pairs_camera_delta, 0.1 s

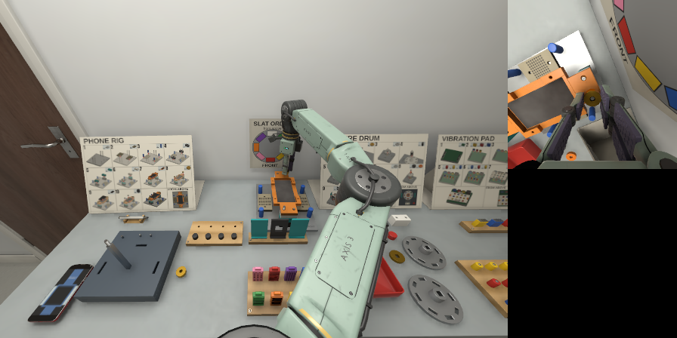R 138 -1 744, 0 81 59, 43 -53 73, 27. Base. Head 0 36. Camera 558, 0 -81 -59

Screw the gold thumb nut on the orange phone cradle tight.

position x=+0 y=-1 z=+1 rotation rx=+0.0 ry=+0.4 rz=+0.3 grip=-10 | head pan=+0.1 tilt=+0.0
